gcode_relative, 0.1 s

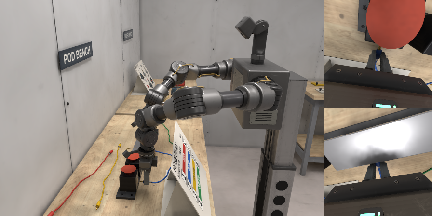R 564 46 52, -1 0 -100, -3 -100 0, 13. L 550 330 52, 1 0 -100, -3 -100 0, 13. Base. Camera 430 1339 733, 5 -94 -33, -100 -6 0

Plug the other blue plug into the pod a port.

T1 G91 G1 X0.0 Y0.0 Z0.0 A0.0 B0.0 C0.0 S0.4
T2 G91 G1 X0.0 Y0.0 Z0.0 A0.0 B0.0 C0.0 S0.0
